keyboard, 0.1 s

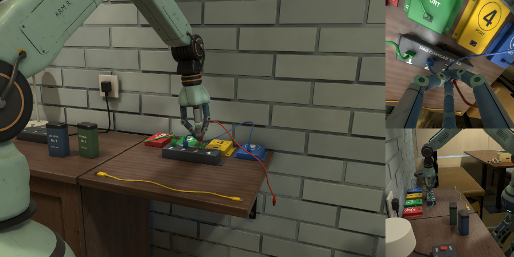R 20 277 962, 13 99 -3, 90 -13 -40, 1, tips 0 -6 145, 9 3 147, -10 3 146. Base. Camera 1159, 0 26 97, 100 -1 0

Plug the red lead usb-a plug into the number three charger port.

> a1 f3 w1 x1
